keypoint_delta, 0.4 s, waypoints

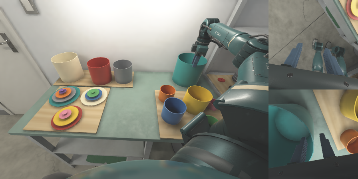R 373 333 609, 0 100 0, -29 0 -96, 30. L -445 245 80, 0 100 0, 82 0 57, 50. Base. Head -35 42. Camera 528, 0 67 74, 100 0 0

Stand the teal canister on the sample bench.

R500520499501500502501500502 L500500500500500500500500500 B500500500 E503499
